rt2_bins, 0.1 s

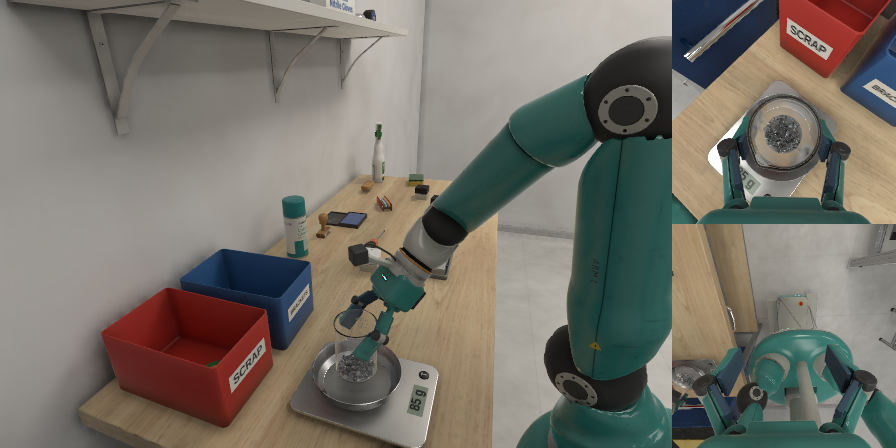R 364 72 302, 0 0 -100, 0 -100 0, 96. L 52 520 114, -39 51 -77, 79 61 0, 69. Camera -405 353 522, 85 36 -39, 37 -93 -3

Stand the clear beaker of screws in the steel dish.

0 128 128 128 128 128 128 0 128 128 124 128 128 128 106
